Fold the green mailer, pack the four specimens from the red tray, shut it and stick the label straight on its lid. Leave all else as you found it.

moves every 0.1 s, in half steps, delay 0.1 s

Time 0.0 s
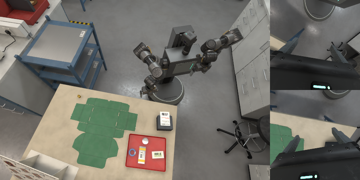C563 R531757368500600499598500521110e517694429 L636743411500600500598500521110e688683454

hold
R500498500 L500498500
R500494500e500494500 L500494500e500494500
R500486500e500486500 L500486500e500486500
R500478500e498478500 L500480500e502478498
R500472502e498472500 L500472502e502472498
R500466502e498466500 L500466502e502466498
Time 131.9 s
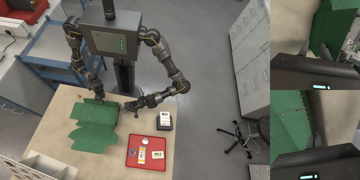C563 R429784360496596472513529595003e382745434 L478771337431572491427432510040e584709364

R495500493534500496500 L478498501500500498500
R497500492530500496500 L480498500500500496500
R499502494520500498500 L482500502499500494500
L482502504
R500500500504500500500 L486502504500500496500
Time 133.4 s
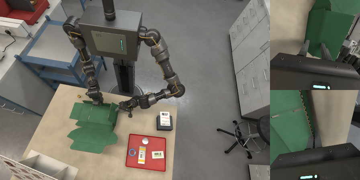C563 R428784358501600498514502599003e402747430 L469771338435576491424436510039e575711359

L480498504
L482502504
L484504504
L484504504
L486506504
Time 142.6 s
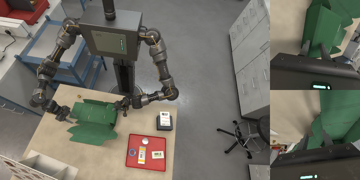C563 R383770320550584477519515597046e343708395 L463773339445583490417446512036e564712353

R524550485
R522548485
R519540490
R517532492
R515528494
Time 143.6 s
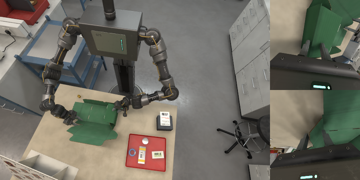C563 R391785316550584477519515597046e351712390 L463773339445583490417446512036e564712353

hold
R500500498500500500485
hold
hold
hold
R498502500498500500500
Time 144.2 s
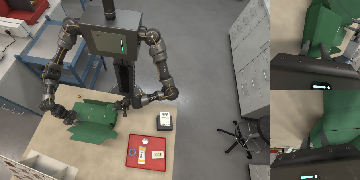C563 R391785316550584477519516597032e351712390 L463773339445583490417446512036e564712353

R500500502496500500500
R500500504490500501500
R501498506484500502500
R499498508480500504500
R499498508478500505500
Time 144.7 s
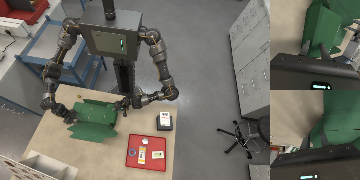C563 R391784316549582472519522596032e349714395 L463773339445583490417446512036e564712353

R501498508476500505500
R501498508474500503500
R501498508474500503500
R501498510476498505500
R501498510476498505500
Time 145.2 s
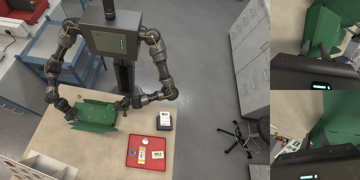C563 R391783318546576455518542589032e344719408 L463773339445583490417446512036e564712353

R501498508474500505500
R501500508474500505500
R501500508474500505500
R503500508478500505500
R503502506482500504500
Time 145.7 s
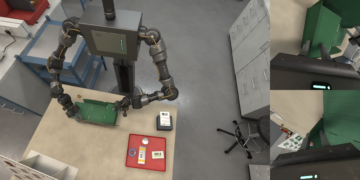C563 R392781321544567440516560578032e343723421 L463774339445583490417446512036e563712353

R503502506484500502500
R502502504486498502500
R500504504490498503500
hold
R500504500
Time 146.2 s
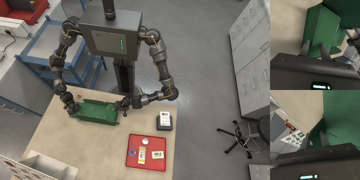C563 R392781322543560432514570570033e343725427 L463774339445583490417446512036e564712353

R500504500500500500500
hold
L498508500500500498496
L498510500499500494500
L498512500499500488500
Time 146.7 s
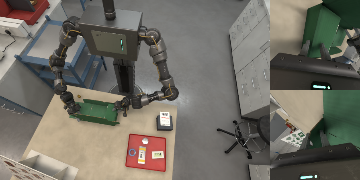C563 R392781322542559431514570570033e343725427 L463774339445583490416446512036e564712353

L498512500498500486500
L498514500498500486500
L498516500498500486500
L498518500498500486500
L498518500498500486500
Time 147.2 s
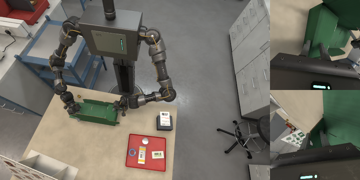C563 R392781322542559431514570570032e343725427 L463774339453588489412454512032e558711350

L498518500498500486500
L500516500499500488497
L500514500499500494509
hold
L500512500500500498490
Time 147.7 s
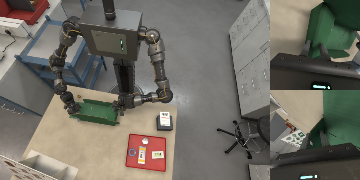C563 R392781322542559431514570570032e343725427 L463776339460591487409462513032e553710347

L500510500500500498509
hold
L498506500
hold
hold
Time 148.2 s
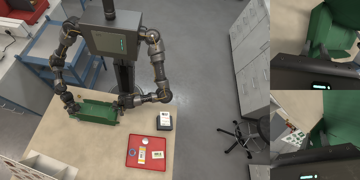C563 R392781322542559431514570569032e343725428 L463776339461591487408462513032e553711347

L500508500501500494490
L502508502499500488490
L502510502498500484490
L500508502498500484500e459488481
L500510500498500484500e457484477
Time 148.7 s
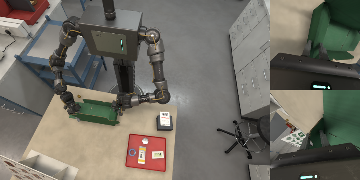C563 R392781322542559431514571569032e343725428 L463777339467594486406469513026e549710345

L500510500498500484490e455480477
L500512500498500482500e454480481
L500514500498500482500e452480484
L500518500498500482500e446482484
L500522500498500480503e442484487
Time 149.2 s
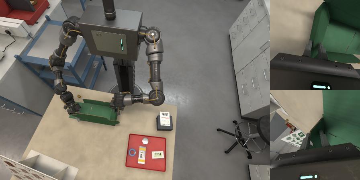C563 R392781322542559431514571569032e343725428 L464777339480597484403482514022e539704340

L500526500499500478500e437488491
L502530500499500478500e439490495
L502528500498500484500
hold
hold
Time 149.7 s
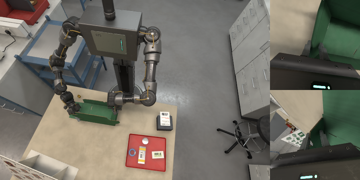C563 R392781322542559431514571569032e343725428 L463779339493598483401496514027e526700337

L504512500
hold
hold
hold
hold
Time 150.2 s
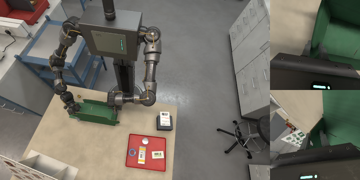C563 R392781322542559431514571569032e343725428 L463780339493598482401496514026e525700337

hold
L504514500
L504516500500500498500e494494499
L504518500e491490495
L504520500502500496500e489490495
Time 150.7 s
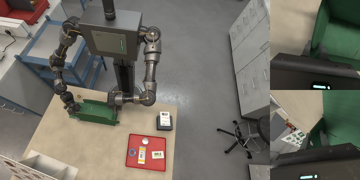C563 R392781322542559431514571569032e343725428 L463781339494598482401496514026e525699337

L504522500e490496497
L504520498e490496499
L504516498500500498500e494498501
hold
hold
